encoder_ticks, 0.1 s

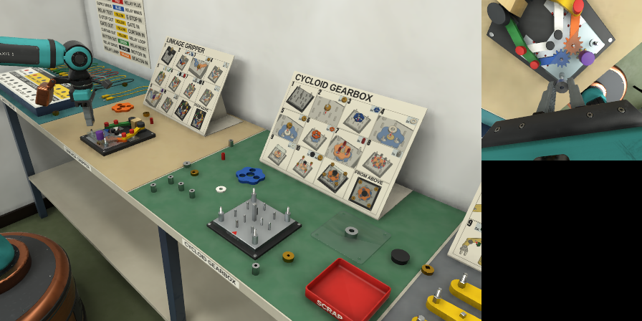R joints 32 -15 118 0 77 -157, 429 -229 928, 0 0 -100, -81 -58 0, 24. Base. Camera -473 -1258 1498, 77 39 -50, 44 -90 0
2411,1873,3388,2048,2927,258,24,0,0,2048

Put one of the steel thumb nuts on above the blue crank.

2408,1874,3397,2047,2921,258,0,0,0,2048
